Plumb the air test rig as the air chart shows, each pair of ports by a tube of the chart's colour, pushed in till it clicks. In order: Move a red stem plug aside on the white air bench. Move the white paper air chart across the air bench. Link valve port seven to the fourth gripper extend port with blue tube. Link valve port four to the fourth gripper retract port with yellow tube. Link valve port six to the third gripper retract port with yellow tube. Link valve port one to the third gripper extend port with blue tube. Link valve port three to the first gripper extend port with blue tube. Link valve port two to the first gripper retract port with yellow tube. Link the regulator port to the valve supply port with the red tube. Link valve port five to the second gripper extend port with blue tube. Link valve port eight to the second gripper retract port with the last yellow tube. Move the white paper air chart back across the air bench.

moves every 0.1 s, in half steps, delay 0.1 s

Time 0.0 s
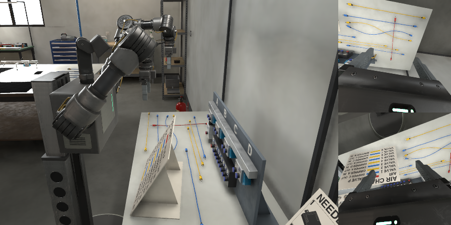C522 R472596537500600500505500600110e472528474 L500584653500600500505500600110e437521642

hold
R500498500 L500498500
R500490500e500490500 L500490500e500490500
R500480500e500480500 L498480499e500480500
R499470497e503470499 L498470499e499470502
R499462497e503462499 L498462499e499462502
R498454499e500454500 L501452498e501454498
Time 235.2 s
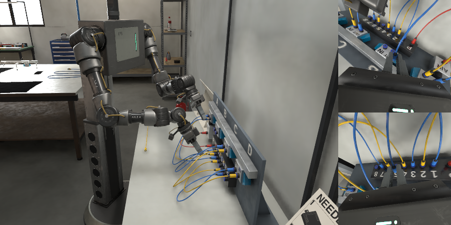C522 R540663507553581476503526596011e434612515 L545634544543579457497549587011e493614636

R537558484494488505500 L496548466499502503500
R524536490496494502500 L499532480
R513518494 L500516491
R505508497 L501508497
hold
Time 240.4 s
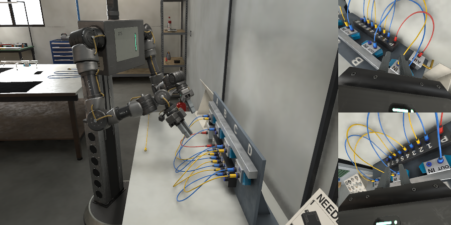C522 R521635511559575471543501590023e416620522 L532631574542579455498550586024e485623663

hold
hold
hold
hold
L498500501
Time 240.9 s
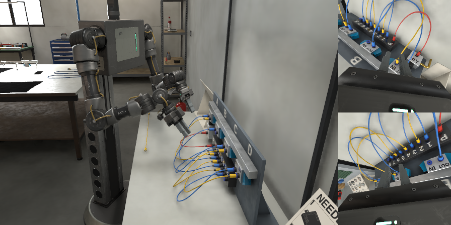C522 R521635511559575471544500590023e416621523 L532631575542579455498550586024e485623663

B498500505
B494500515
B490500526
R498496505 L497498504 B486500537
L498498505 B482499546
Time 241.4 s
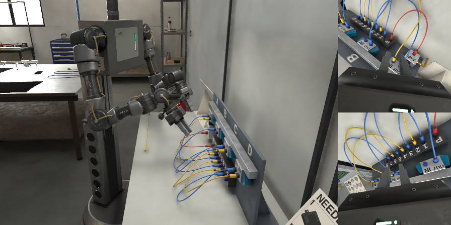C522 R524635518560575474539500592023e419621525 L532631582544579458493550586024e478623670

R502498504 B478499555
B475499562
B472498569
L499498502500498500500 B470498575
R497498503 B469498578
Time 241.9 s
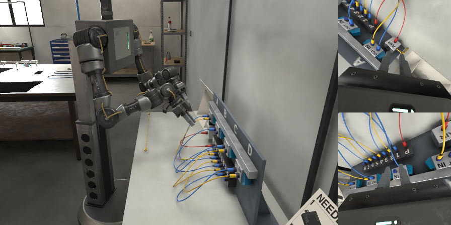C522 R532635550565575488518500598023e429620534 L525631614552579468474550583024e452623688

B468497580
R500500502 B467497583
B468497579
R500500498 B468497578
B470497574
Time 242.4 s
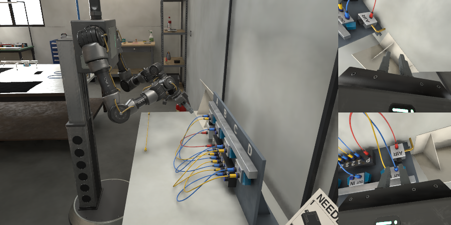C522 R531635594565575508488500599023e438620547 L505631654559579485450550571024e414623703

B471498570
B474498563
L500500498 B477498557
R501500496 B480498549
B483499539
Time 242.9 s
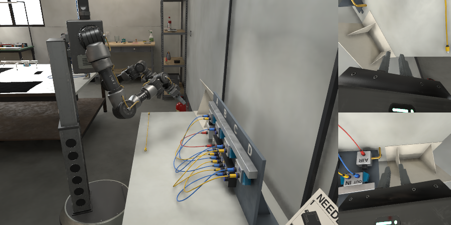C522 R520634629561575523464500593023e441620560 L481631680561579500435550556024e382623705

B487499530
L503500497 B492499521
R503502499 B496499510
R503502497 L505502498500502500500 B496499497
R504502497 B491500482
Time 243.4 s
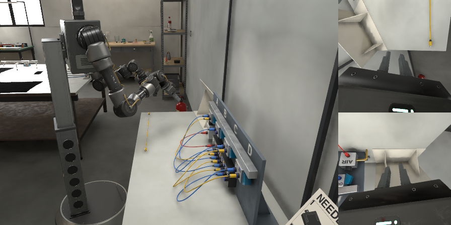C522 R515634638559575528457500590023e440620562 L472631686561579505430550551024e373623704

B482500465
R494496493 L494496493 B474501449
B468501436
R494496493 B465502428
L500500500 B464502426
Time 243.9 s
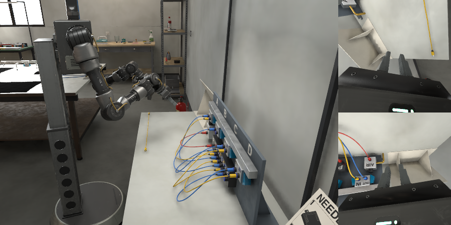C522 R504635609563575519472500596023e415621545 L469631663561579495440550562024e375623695

R500500500500502500500 B466502430
B469502438
B474501447
R502500502 L500500502 B482501463
R504502504 B491501481
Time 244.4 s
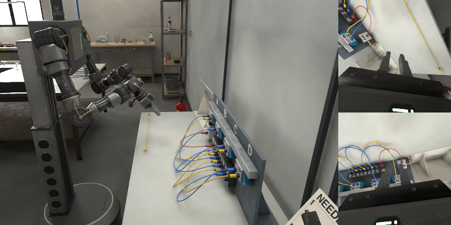C522 R482634572566575504494500600023e384620530 L460631633559579482455550574024e376623686

L506504504
R508504506 L506504506
hold
hold
hold
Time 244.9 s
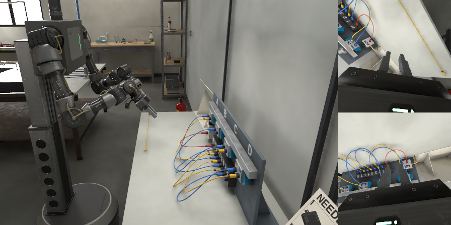C522 R481635570566575502496500600023e384620529 L460631631558579480456550575024e376623686

R498498498500498500500
hold
hold
hold
hold
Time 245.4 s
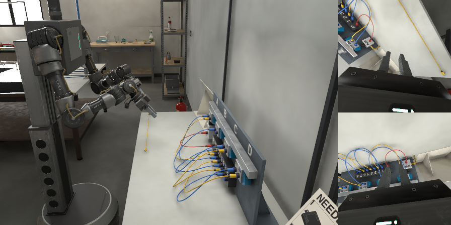C522 R481635570565576503495500600023e383621530 L460631631558579481456550575024e375623686

R496504498502510502500 L498502502500498500500 B500500500
R496510498504520504500 L500506510502494502500
R496518496504530504500 L501514524504488504500
R494524496504536506500 L502522540506482508500
R490532496506538506500 L502530558510476510500
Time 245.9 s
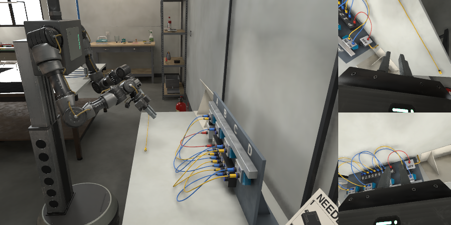C522 R480637570564577495510498599023e391615520 L460633634558580485451548573024e379621693

R486542497506540506500 L499534570510472510500
R480556495506538506500 L499538580510472510500
R476568493506538506500 L499540582510470512500
R472574491506538508500 L501542586512470512500
R474568491506538506500 L501540586512472512500
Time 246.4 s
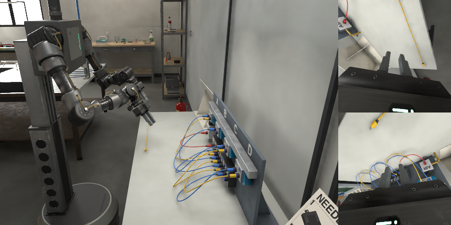C522 R476650568555581479543495590023e399610519 L460642653551586505431537562024e383617705

R476558493506538506500 L499544590510472512500
R478548495506538506500 L499544588510472510500
R480540495506538506500 L499544588512470510500
R480536495506538506500 L499544588512470510500
R484532497506538506500 L499546584510470512500
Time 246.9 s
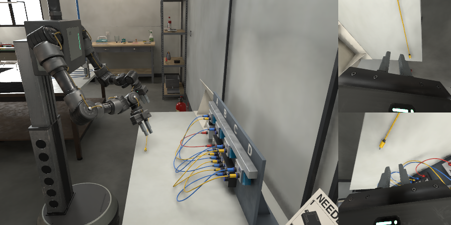C522 R470663567542585467570493571023e399612526 L460653674539589524414525546024e382615712

R486528497506540506500 L499548580510472512500
R488524498504538506500 L499546576510472510500
R488522498504538506500 L497546572512472510500
R488520500506538506500 L498546564512472510500
R490520500506538506500 L498544554510472510500
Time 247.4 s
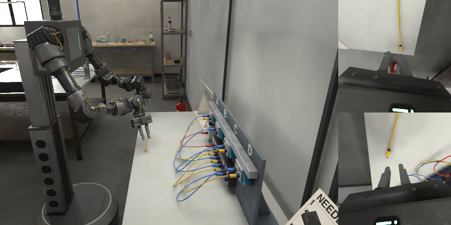C522 R467670566525588459590495544023e400614535 L459665694522589540404512525024e383615712

R490520500506538506500 L496542546510472510500
R492520500504538506500 L495538538510472510500
R492518500504536506500 L497530526510474510500
R494514500504532504500 L497522516508478508500
R494510500504522502500 L498516508506486506500
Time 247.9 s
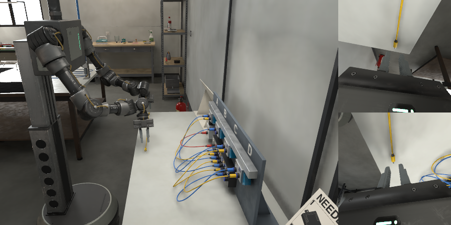C522 R465675566506591458599499513023e401615545 L459674703503587550400503502024e389614706

R496506498502514502500 L498508504504492504500
R498504500502508502500 L498504500502496502500
hold
hold
hold
